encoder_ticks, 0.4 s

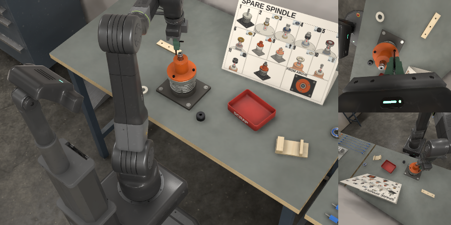R joints -29 22 81 0 77 89, 490 163 203, 0 0 -100, 86 50 0, 4. Torso joints 421. Base. Camera -405 -671 1349, 43 45 -78, 64 -77 -9
1721,2299,2973,2052,2920,3056,4,421,0,0,2048

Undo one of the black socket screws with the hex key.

1718,2293,2981,2052,2916,3601,0,421,0,0,2048
